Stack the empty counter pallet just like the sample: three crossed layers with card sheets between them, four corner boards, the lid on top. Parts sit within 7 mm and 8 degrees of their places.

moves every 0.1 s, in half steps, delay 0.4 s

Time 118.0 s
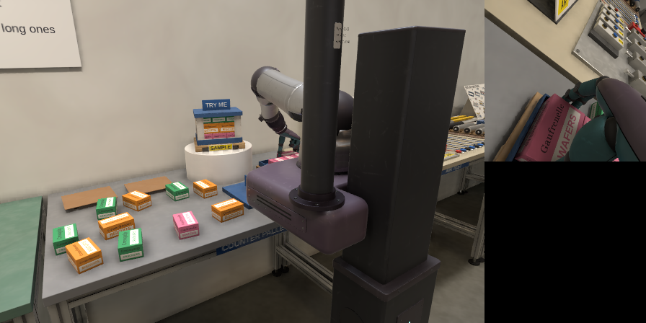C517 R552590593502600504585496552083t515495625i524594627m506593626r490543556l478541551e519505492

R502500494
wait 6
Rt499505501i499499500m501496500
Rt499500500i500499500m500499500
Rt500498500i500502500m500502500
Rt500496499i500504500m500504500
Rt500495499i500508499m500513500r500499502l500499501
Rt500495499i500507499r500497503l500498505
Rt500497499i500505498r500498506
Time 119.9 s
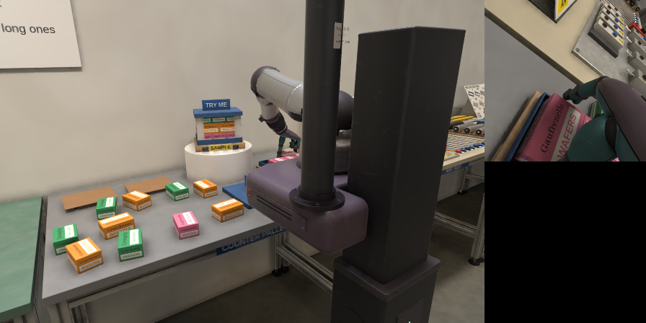C517 R552591592502600504585496553096t515488623i524602626m506606626r490540561l478539555e519505492

Rr500500502l500500502
Rr500500502l500500502
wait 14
R499492497
R500486496
R500476496
R501466498
R501448498
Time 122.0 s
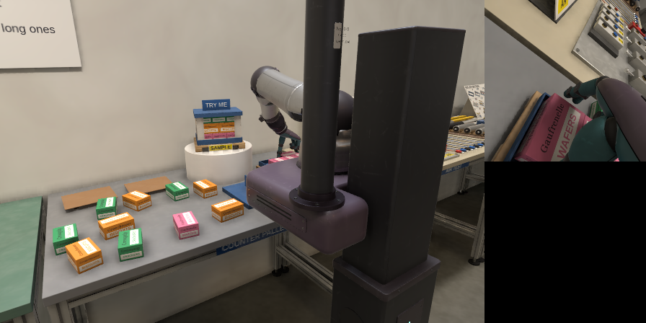C517 R552591592502600504585496553096t515488623i524605625m506606626r490540566l479539559e519504492

R500434494
R499422476
R498418452
R493430420e466396445
R489448394
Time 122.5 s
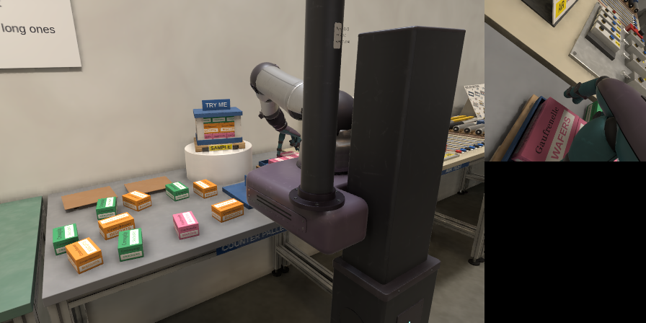C517 R552585592502600504585496552096t515488623i524605625m506606626r490540566l479539559e519499491

R487468376499502502500
R487480370
R486486369497504501500
R481490374
R465494378498504499500
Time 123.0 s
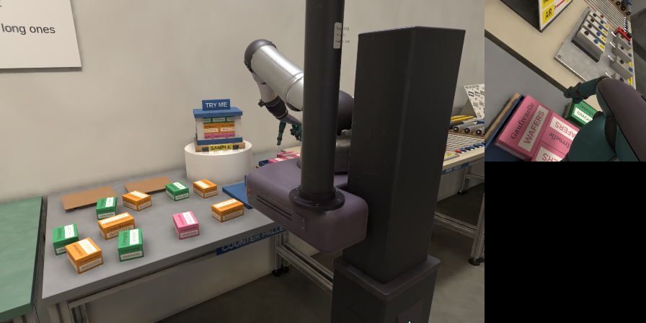C517 R551571579502600505585496552096t515488623i524605625m506607626r490540566l479539559e512480480

R451498381498504499500
R436500386
R425504390497504501500
R419506396497504501500
R412508402497506501500
